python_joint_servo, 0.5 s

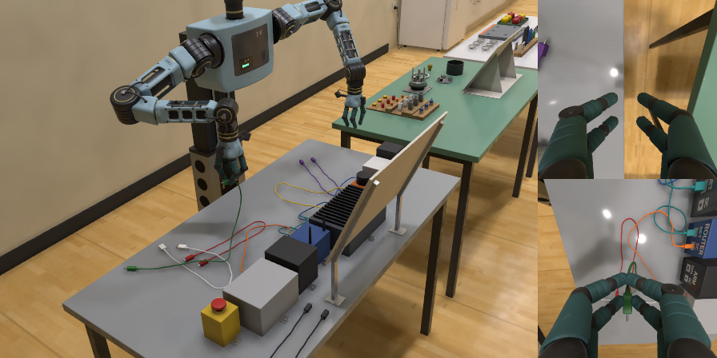R joints -41 69 26 133 66 -90 34, 306 -363 234, 0 -2 -100, 100 -4 0, 0, tips 19 -6 127, 19 4 127, -19 11 130, -19 -11 130. L joints -32 99 -16 115 74 -43 -56, 298 418 121, 0 0 -100, 0 100 0, 24, tips 19 20 131, 19 -20 131, -19 -21 131, -19 21 131. Torso joints 864. Base. Camera 1325 -1434 1051, -55 68 -49, 79 61 -6
right.servo_j([-0.709, 1.197, 0.456, 2.328, 1.157, -1.571, 0.592])
right.gripper.move(0.000)
right.move_thumb(0.019, -0.006, 0.127)
right.move_index(0.019, 0.004, 0.127)
right.move_middle(-0.019, 0.011, 0.130)
right.move_ring(-0.019, -0.011, 0.130)
left.servo_j([-0.555, 1.734, -0.281, 2.011, 1.289, -0.758, -0.979])
left.gripper.move(0.024)
left.move_thumb(0.019, 0.020, 0.131)
left.move_index(0.019, -0.020, 0.131)
left.move_middle(-0.019, -0.021, 0.131)
left.move_ring(-0.019, 0.021, 0.131)
torso.move(0.864)
base.move(0.000, 0.000, 0.000)

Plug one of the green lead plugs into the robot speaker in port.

right.servo_j([-0.160, 1.232, -0.309, 2.417, 0.992, -1.531, 0.624])
right.gripper.move(0.005)
right.move_thumb(0.019, -0.011, 0.130)
right.move_index(0.019, 0.010, 0.130)
right.move_middle(-0.019, 0.008, 0.130)
right.move_ring(-0.019, -0.007, 0.130)
left.servo_j([-0.556, 1.742, -0.285, 2.013, 1.293, -0.749, -0.977])
left.move_thumb(0.019, 0.021, 0.131)
